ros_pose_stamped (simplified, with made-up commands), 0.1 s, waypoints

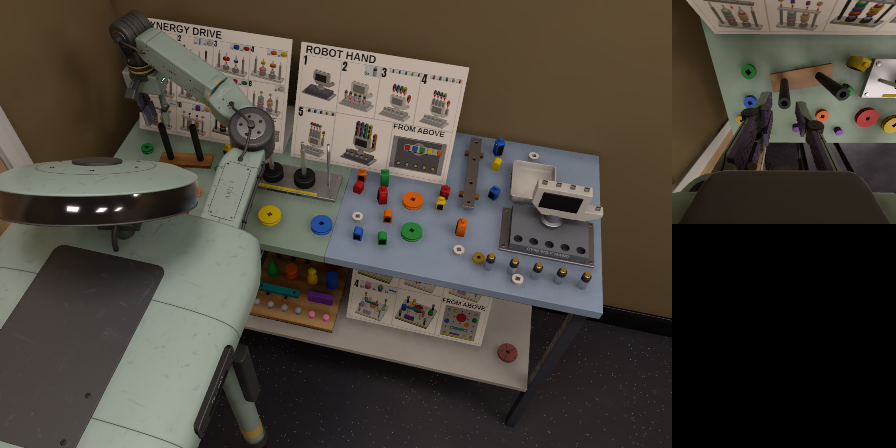R 715 291 160, 0 0 -100, 0 -100 0, 30. Base. Camera -271 -419 1175, 60 15 -79, 25 -97 0
pose: {position: {x: 0.7153, y: 0.2906, z: 0.1599}, orientation: {x: -1.000, y: -0.002, z: 0.000, w: 0.000}}
gripper: {position: 0.0298}
base: {forward: 0.0000, left: 0.0000, turn_left: 0.000}

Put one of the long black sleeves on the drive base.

pose: {position: {x: 0.7150, y: 0.2900, z: 0.1241}, orientation: {x: -1.000, y: 0.000, z: 0.000, w: 0.000}}
base: {forward: 0.0003, left: 0.0001, turn_left: 0.001}
